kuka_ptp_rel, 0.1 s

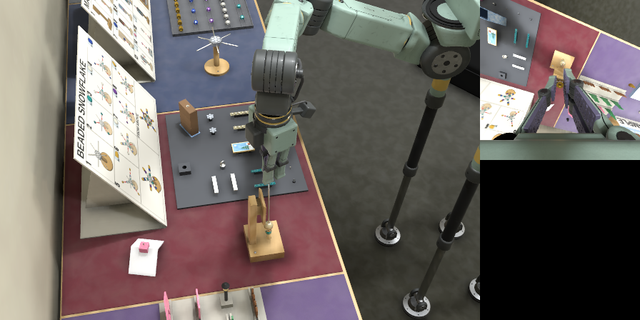R joints 9 112 -78 76 -70 106 -127, 695 298 232, -1 -1 -100, -33 95 0, 12. Torso joints 616. Base. Camera 878 1018 1110, -11 -65 -75, -98 17 0

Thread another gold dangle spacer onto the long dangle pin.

PTP_REL {A1 -0.16, A2 0.05, A3 -0.02, A4 -0.22, A5 -0.02, A6 0.06, A7 -0.05}
GRIP(9.4)
